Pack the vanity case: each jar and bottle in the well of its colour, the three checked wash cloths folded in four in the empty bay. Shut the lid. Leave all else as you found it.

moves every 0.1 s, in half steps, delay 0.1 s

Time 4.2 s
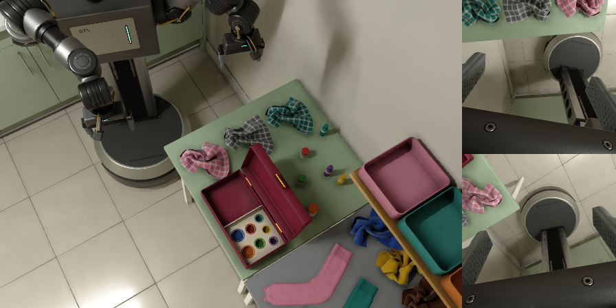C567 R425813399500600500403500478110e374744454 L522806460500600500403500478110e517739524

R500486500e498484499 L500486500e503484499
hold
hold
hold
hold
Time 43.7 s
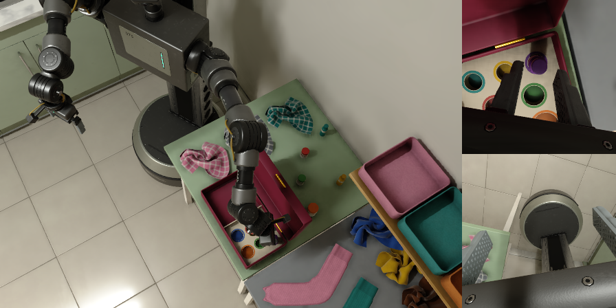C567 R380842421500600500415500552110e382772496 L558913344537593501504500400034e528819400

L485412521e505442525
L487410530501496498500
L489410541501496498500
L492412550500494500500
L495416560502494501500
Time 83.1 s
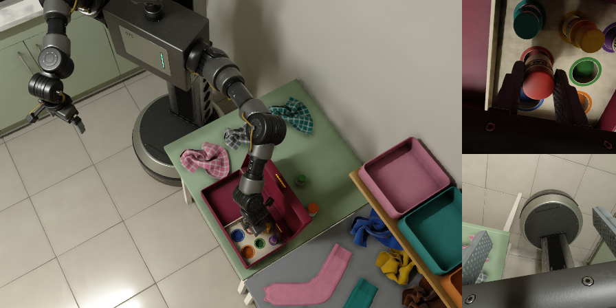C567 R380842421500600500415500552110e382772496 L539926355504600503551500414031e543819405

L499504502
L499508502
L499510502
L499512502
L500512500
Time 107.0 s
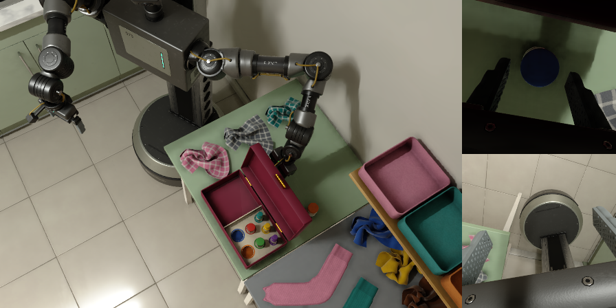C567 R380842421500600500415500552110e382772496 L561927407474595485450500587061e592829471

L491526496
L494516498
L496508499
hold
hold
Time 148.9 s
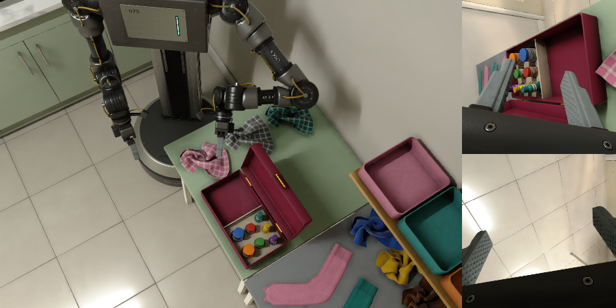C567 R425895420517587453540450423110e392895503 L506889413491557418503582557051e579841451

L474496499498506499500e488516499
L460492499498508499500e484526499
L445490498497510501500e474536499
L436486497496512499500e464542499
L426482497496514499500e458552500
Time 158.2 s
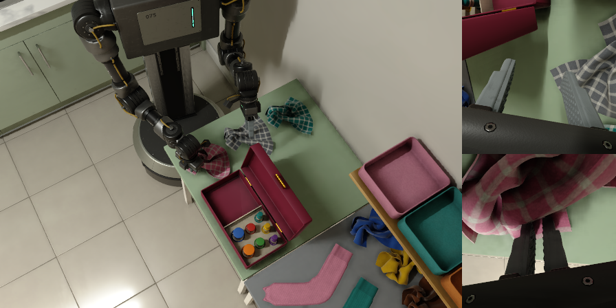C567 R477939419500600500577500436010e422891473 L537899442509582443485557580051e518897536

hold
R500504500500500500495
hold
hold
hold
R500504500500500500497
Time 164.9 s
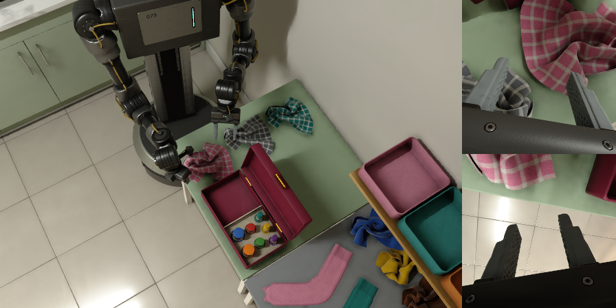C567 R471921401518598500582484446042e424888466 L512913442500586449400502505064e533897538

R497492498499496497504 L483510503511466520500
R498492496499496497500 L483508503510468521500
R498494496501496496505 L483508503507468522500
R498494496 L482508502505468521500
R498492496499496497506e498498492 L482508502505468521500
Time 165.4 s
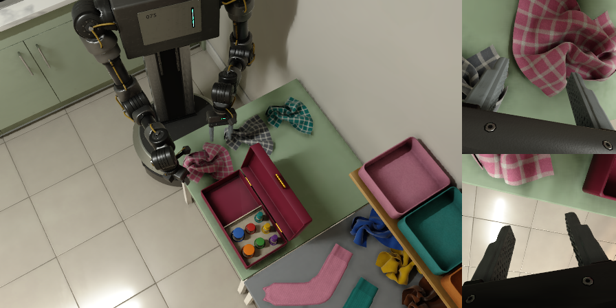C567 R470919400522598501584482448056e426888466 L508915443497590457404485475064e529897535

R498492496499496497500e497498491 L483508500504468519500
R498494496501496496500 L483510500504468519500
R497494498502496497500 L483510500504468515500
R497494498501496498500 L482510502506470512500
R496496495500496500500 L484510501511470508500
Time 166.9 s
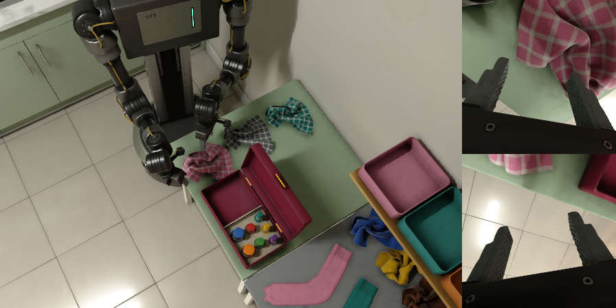C567 R468916397525597504588479458062e427886463 L493924444500599488465489407064e524895517

L492502502507488505500
R500500500 L497502501503494502500
hold
hold
hold
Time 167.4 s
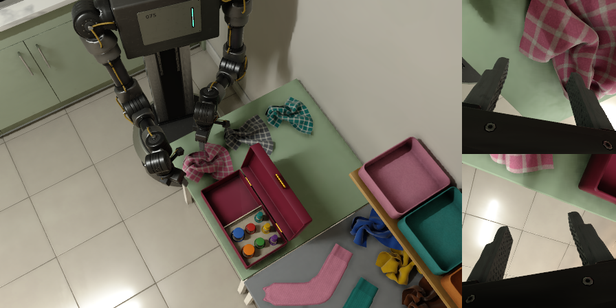C567 R467916397524597504589479459062e427886463 L492925445498600494475493404064e521895516

hold
hold
hold
L502500501
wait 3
R504502505499500502500 L506498499497498501500
R511506512498502506500 L515494496494498501500
R523514523498506510500 L531488494487500501500
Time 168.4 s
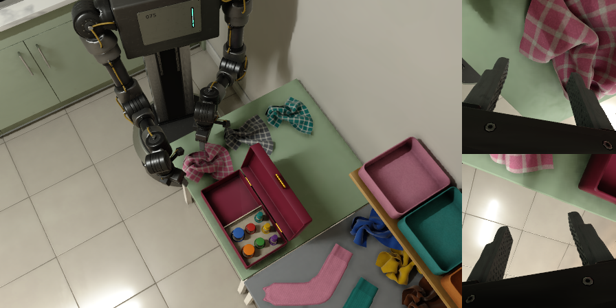C567 R468916397524597504589479459062e427886463 L492925445498600493475493403064e521895516

R532518532498508513500 L542482492484500501500
R535522537499510516500 L548480490482500502500
R535524537497510518500 L550480488482500502500
R532530532497508518500 L548482490483500500500
R528536527500508517500 L548482490484498499500
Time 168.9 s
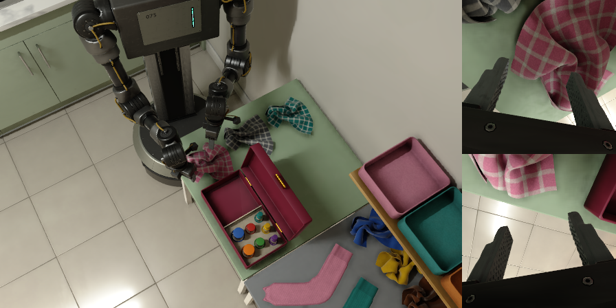C567 R474920404513599501588489454062e424887463 L501921443497598481475481405064e526896522

R521540519503506517500 L545486492488498499500
R516540516504504515500 L541488494491498499500
R510532510502504511500 L531490494494500498500
R508520506502502508500 L519492496497500498500
R502510504 L508498498498500499500
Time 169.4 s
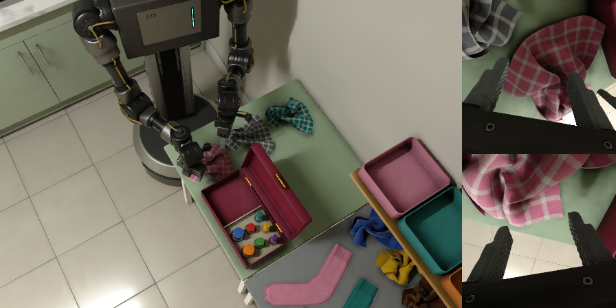C567 R480931409498600502586503448062e427885461 L513917441497595470476470408064e529896526

hold
hold
hold
R500506500500500500503
R500512500497500501500
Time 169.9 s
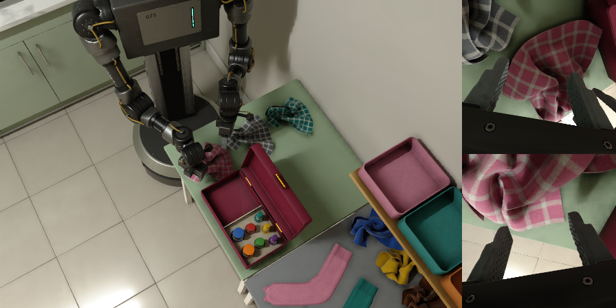C567 R481932410496600502585505448062e428885461 L514917440498595469476470408064e529896526

R500518500496500502500
R500522500496500502495
R500522500496500502500
R500522500496500502500
R500518500496500502500
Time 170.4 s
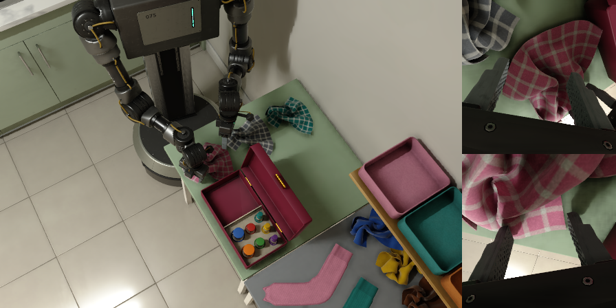C567 R481937410494600500585505448060e428885462 L514917440498595469476470408064e529896526

R500514500
R500508500
R500504500
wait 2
R500504500500500500495
hold
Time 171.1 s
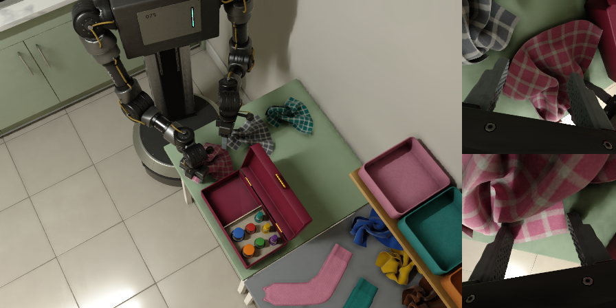C567 R481939410493600498585505448060e428885462 L514917440498595469476470408064e529896526

R500504500500500500495
R500504500500500500497
hold
hold
R500504500500500500496
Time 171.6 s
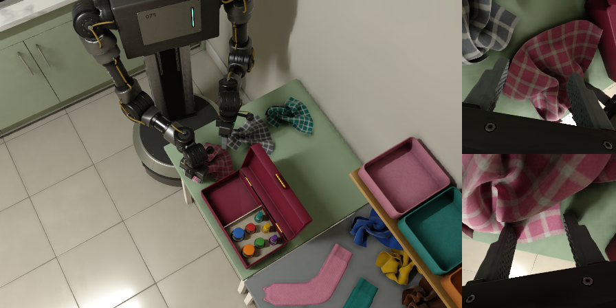C567 R481939410493600498585505448052e428885462 L514917440498595469476470408064e529896526

hold
hold
hold
R500504500500500500494
hold
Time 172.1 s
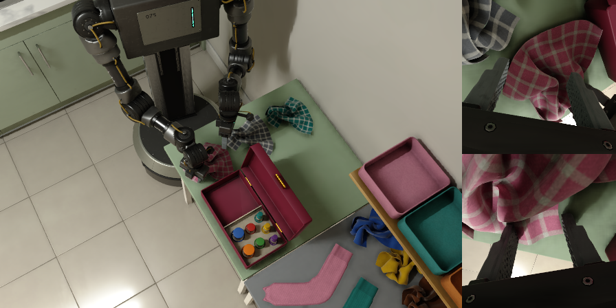C567 R481939410493600498585505448043e428885462 L514917440498595469476470408064e529896526

R500506500498500499497
hold
R498504499501500498496
R498506499501500498500
R501506498
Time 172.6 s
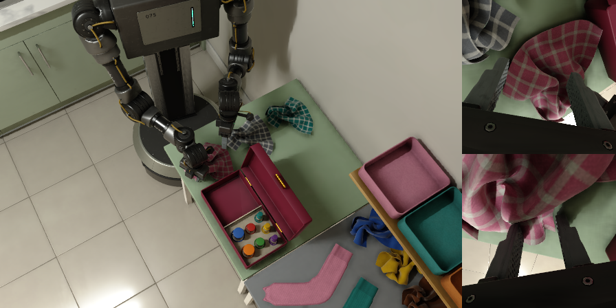C567 R481939410493600499585505448036e428885462 L514917440498595469476470408064e529896526

R500504500498500499497
R500506500498500499493
hold
hold
hold
R499506497500500500494
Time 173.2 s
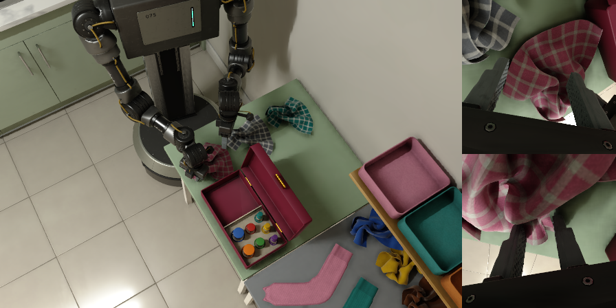C567 R481939410493600498585505448030e428886462 L514917440498595469476470408064e529896526

hold
R501506498500500500497
R500506500
R500506500498500499496
hold
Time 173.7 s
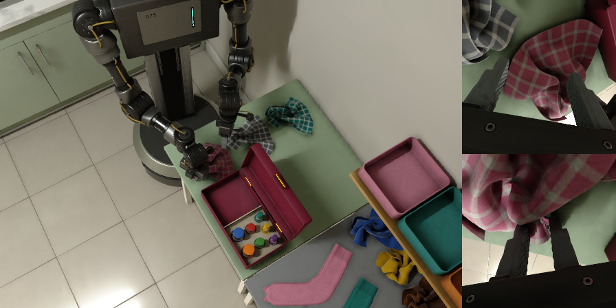C567 R481939410493600498585505448023e428885462 L514917440498595469476470408064e529896526

R500506500500502500497
hold
R500506500500500500495 L501500498
hold
R498506499
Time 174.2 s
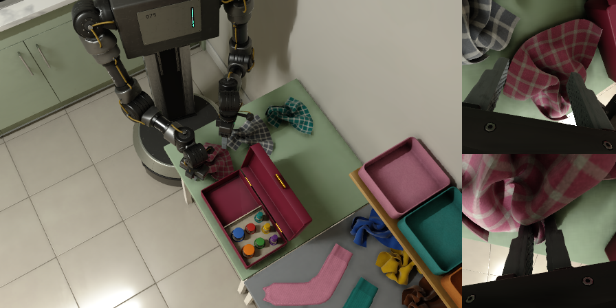C567 R481939410493600498585505448014e428885462 L514917440498595469476470408064e529896526

hold
R498506499500500500495
hold
hold
hold
R497506501500500500495 L500500500
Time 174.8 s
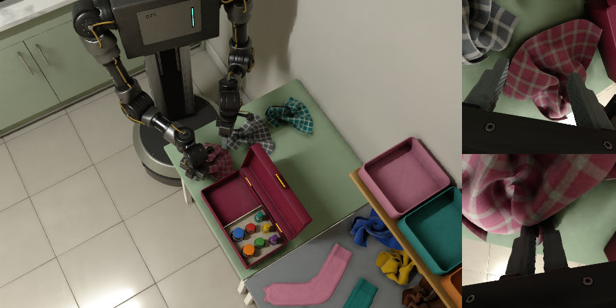C567 R481939410493600498585505448010e428885462 L514917440498595469476470408064e529896526

R497506501500500500495
hold
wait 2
R499506502500500500490
hold
hold
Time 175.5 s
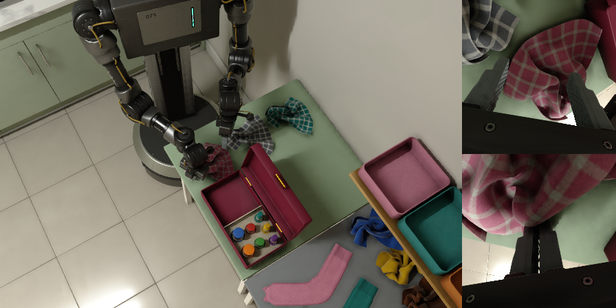C567 R481939410493600498585505448003e428885462 L514917440498595469476470408064e529896526

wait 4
R497504501
R497500501
R498492499
R500484500
R500474500
R498470503501502498500
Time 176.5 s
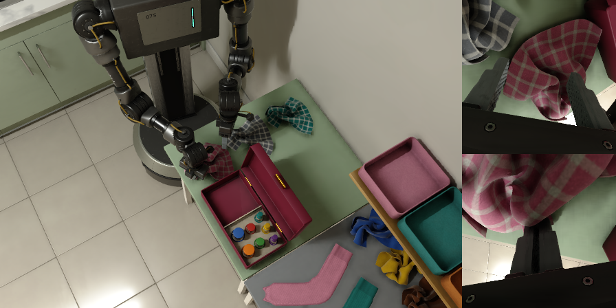C567 R481937410493600498585505448003e427886462 L514917440498595469476470408064e529896526

R494468505499504497500
R489470509499508494500e482504495
R479472512498512492500e470510498
R474472516497516491500e461514507
R466476520495522489500
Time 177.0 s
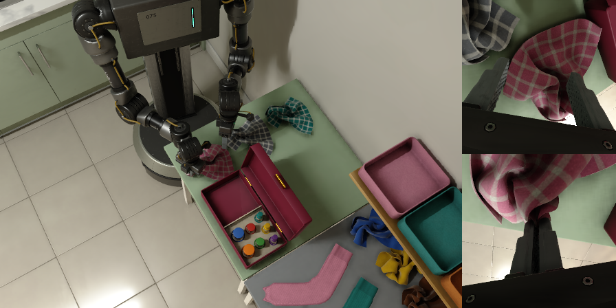C567 R478929412498600497582500443003e423887461 L514917440498595469476470408064e529896526

R463476525496524488500
R460478526496524485500
R458476525493524485500
R458478525492524487500
R460478523492524487500
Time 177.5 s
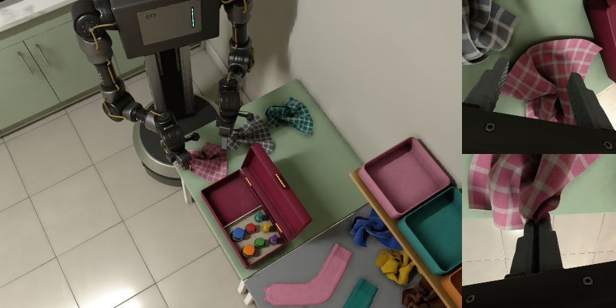C567 R468923418509599490567487427003e408892466 L514917440497595469476470408064e529896526

R460478523492524487500
R461478521492522487500
R467480519492518490500
R473484515494516491500e452498499
R482490512496512495500e466496496
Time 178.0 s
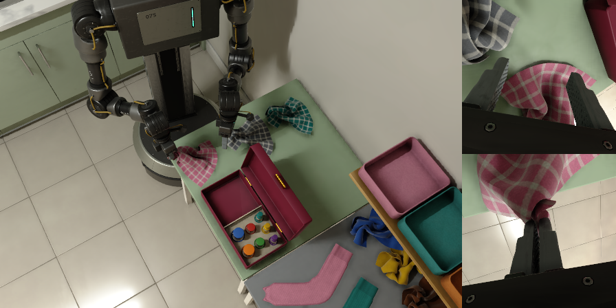C567 R458917424516597481551475417003e392893470 L514917440498595469476470408064e529896526

R488494506e480498498
R496498502498502499500
hold
R500500500500502500500
hold
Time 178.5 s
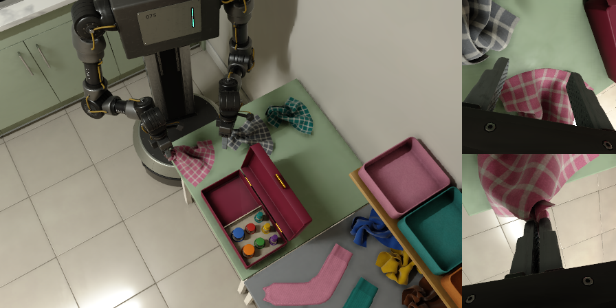C567 R456916425518596478546473416003e387893470 L514917440498595469476470408064e529896526

hold
hold
L500498500
Re502494508 L500492500e503492499
R500502500e501488516 L500482500e502482501
Re504480522 L500474500e502472501
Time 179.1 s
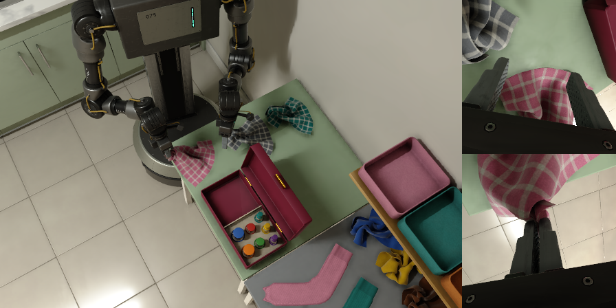C567 R456916425517596479546473415003e387893470 L514916440498595469476470408064e529896526

Re506476526 L499470502e499468502
Re507472532 L500464500e499464502
Re510468534 L500460500e499460502
Re514468536 L500460500e500460500
Re515470535 L500462500e500462500
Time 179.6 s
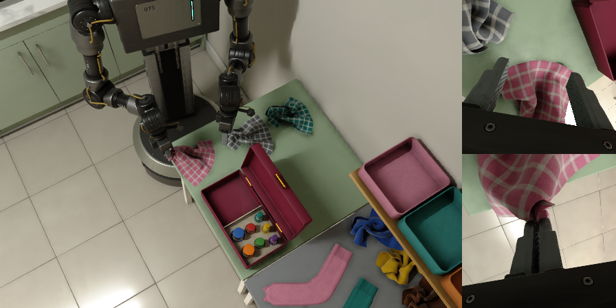C567 R456916425517596479546473415003e389886477 L514907440498595469476470408064e529887526

R499498502e516472533 L500468500e500466500
Re513476526 L500474500e499472502
L500480500e499480502
L500488500e500490500
Le502496501
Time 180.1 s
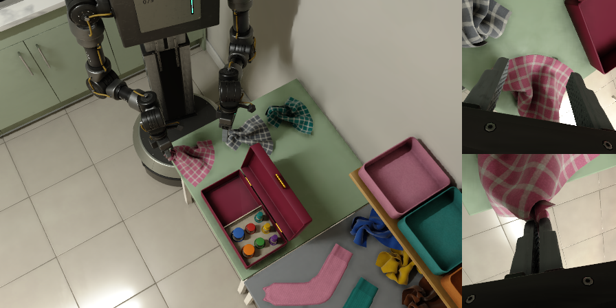C567 R456916425517596479546473415003e393879485 L514900440498595469476470408064e529879526

hold
hold
hold
L496502502501502498496
L493506503501506498500
L488514504499512497500
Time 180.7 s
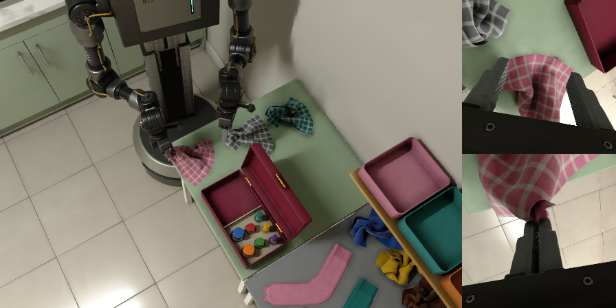C567 R456916425517596479546473415003e393879486 L514900441498595470475470408064e529879526

L481520504499518497500
L474528506502522494500
L468532507502526494500
L467536509502530494500
L465536508502532494500
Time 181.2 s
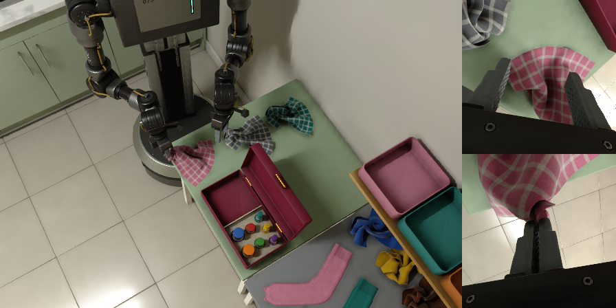C567 R456916425517596479546473415003e393879486 L508906442496596471457472414060e527879528

L467536509505532493500
L470534508505532493500
L473532508505532496500
L474532509506532495500
L479532510509530494500
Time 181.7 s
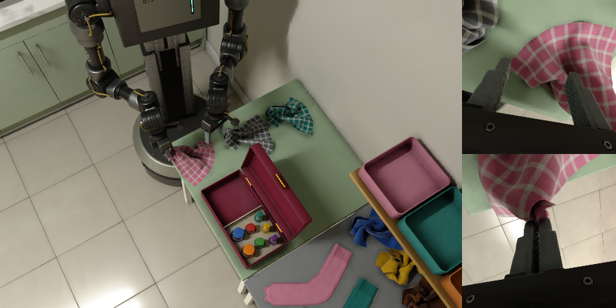C567 R456916425517596479546473415003e393879485 L500915444493597476433478429060e521879531

L482530509509530494500
L482530509511530495500
L482530509512530494500
L483528507510530492500
L483526507507528493500
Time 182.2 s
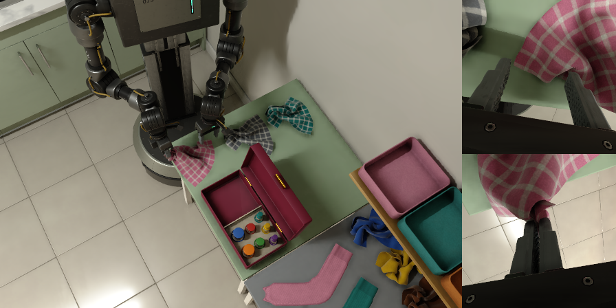C567 R456916425517596479546473415003e393879485 L495923446494599487415488449060e517879529

L487522505506524495500
L489518505506520495500
L492512504505514496500
L496508502502508497500
hold
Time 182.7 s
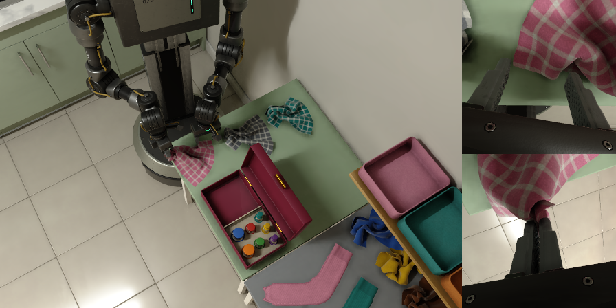C567 R456916425517596479546473415003e393879485 L492928447497600493407495464060e516879526

L500502500
hold
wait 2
L502504501
L505512503500502500500
L507522507
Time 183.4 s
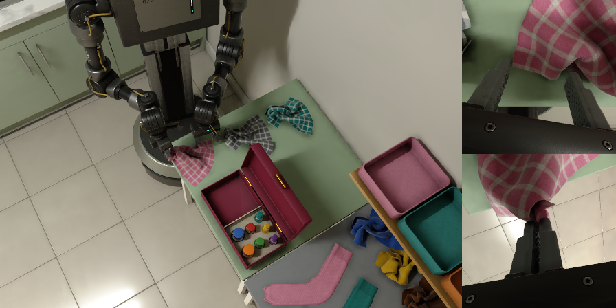C567 R456916425517596479546473415003e393879486 L492929448498600493407495465060e517879525

L507528507500502500500
L505532506
L505530503500502500500
L503526502
L502522501
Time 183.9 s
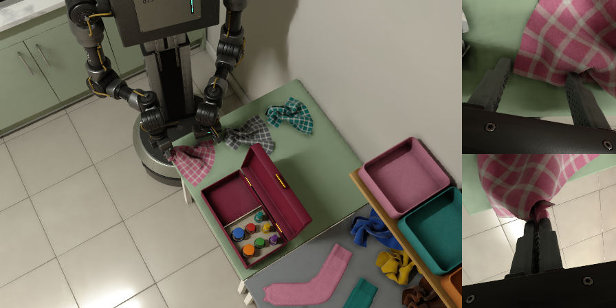C567 R456916425517596479546473415003e393879486 L494936449498600493406495466060e517879527

L500516500
L500510500
hold
L500502500
hold
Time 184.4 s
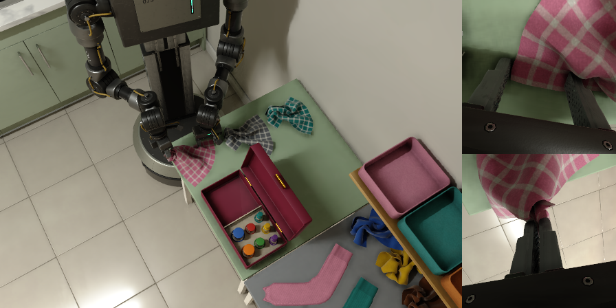C567 R456916425517596479546473415003e393879485 L494940449498600493406495467060e517879527

hold
hold
L500502500500500500494
L500504500
hold
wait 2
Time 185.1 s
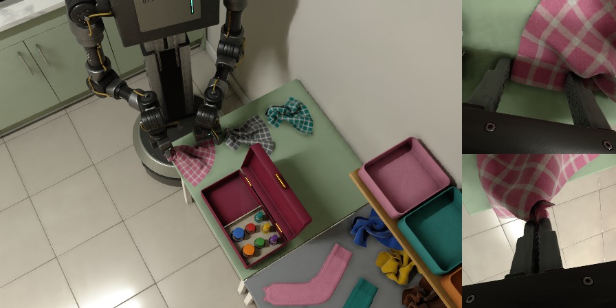C567 R456916425517596479546473415003e393879486 L494940449498600493406496467058e518879527

hold
L499504502501500503494
hold
hold
hold
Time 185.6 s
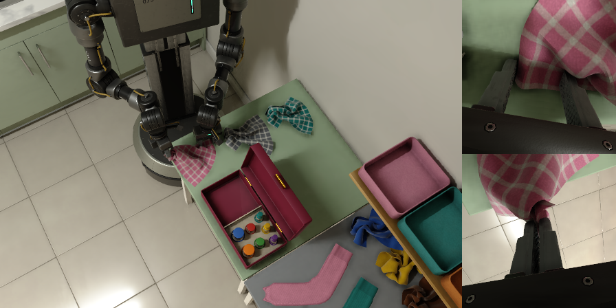C567 R456916425517596479546473415003e393879486 L494940449497600493406495467048e517879527

hold
L499504502500500500494
hold
hold
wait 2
L497504501500500500494
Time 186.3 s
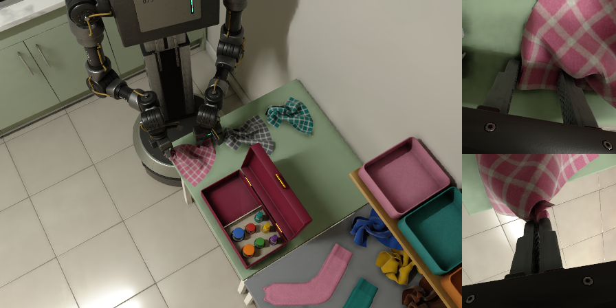C567 R456916425517596479546473415003e393879486 L494940449498600493406495467043e517879527

hold
L499502502500500500497
L500502500500500500490
L500504500
L500504500500498500503
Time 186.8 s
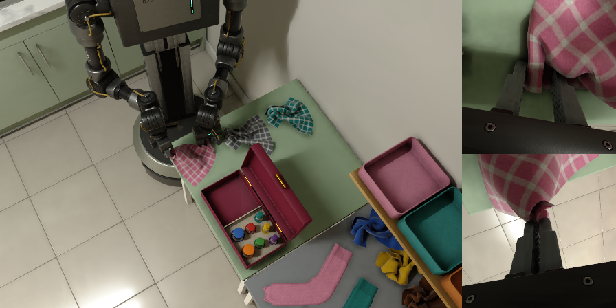C567 R456916425517596479546473415003e393879486 L494940449497600493406495467027e517879527

hold
hold
L500504500501500498495
hold
hold
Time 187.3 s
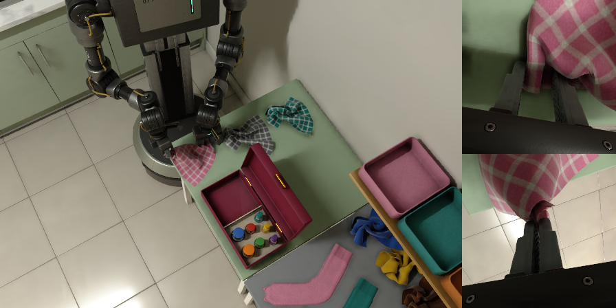C567 R456916425517596479546473415003e393879486 L494940449497600493406495466029e517879527

L502504501500500500497
hold
hold
hold
L502504501501500498496
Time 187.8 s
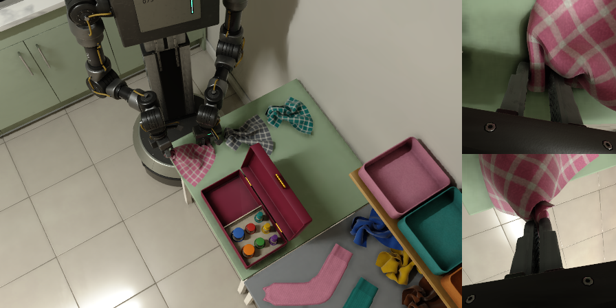C567 R456916425517596479546473415003e393879486 L494940449497600493406495466022e517879527

hold
hold
hold
L502504501500500500494
hold
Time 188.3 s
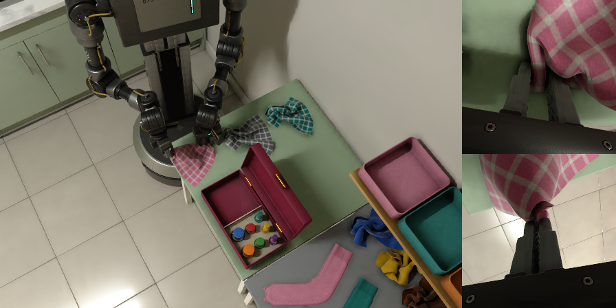C567 R456916425517596479546473415003e393879486 L493940449497600493406495466014e517879527

hold
hold
L503504499501500498495
hold
hold
L502504501
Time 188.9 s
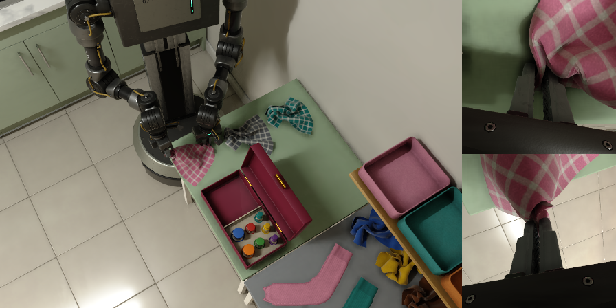C567 R456916425517596479546473415003e393879486 L494940449497600493406495466011e516879527

L502504501500500500495
hold
hold
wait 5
R502504504 L502502501
R503508507502500501500
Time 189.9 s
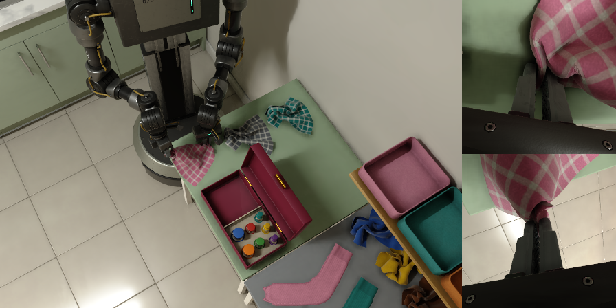C567 R456916425517596479546473415003e393879486 L494940449497600493406494467009e516879527

R505512513503500502500 L502498501
R506518519505500503500 L500494500
R508526527508500506500 L500490500
R507532532510500507500 L500488500
R507536532510500507500 L500486500
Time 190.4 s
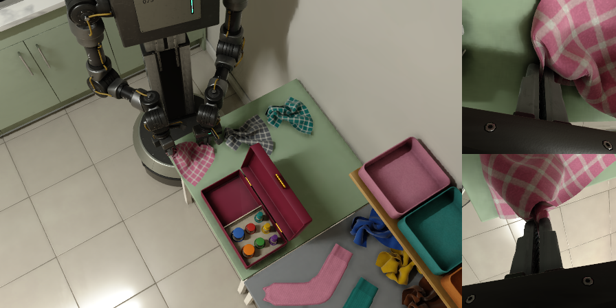C567 R458921430514598483547478414003e394879486 L494938449497600493406495466003e517879528

R507540529509500508500 L500488500
R506542526509502508500 L500488500
R504540522509502508500 L500490500
R502538518509500508500 L501492498
R501530513505500506500
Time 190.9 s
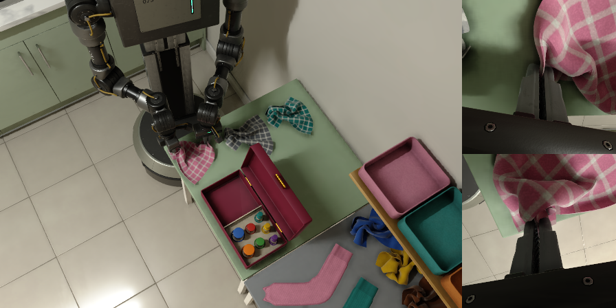C567 R459931437507599491547489413003e398879489 L494935449497600493406495466003e517879528

R502520508505500503500 L500496500
R500512507503500502500
hold
R500502500
hold
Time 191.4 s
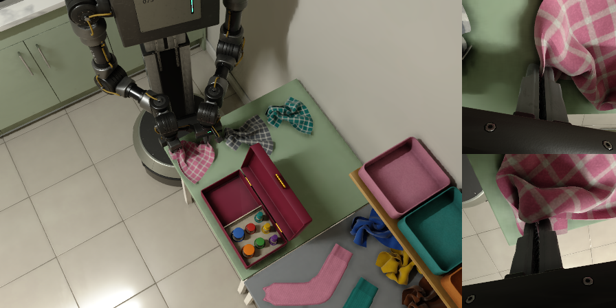C567 R459935438504600494548493413003e400879490 L494935449497600493406495466003e517879528

R500500500
hold
R500500500500500500525
R500500500
hold
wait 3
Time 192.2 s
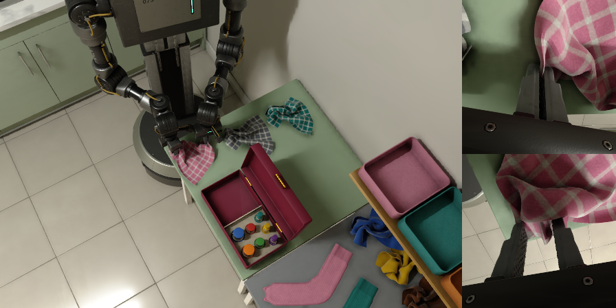C567 R459935438504600494548493413028e401879490 L494935449497600493406495466003e517879528

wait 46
R500498500
R500496500
R499490497
R501480496502498501500
R503472492502496501517
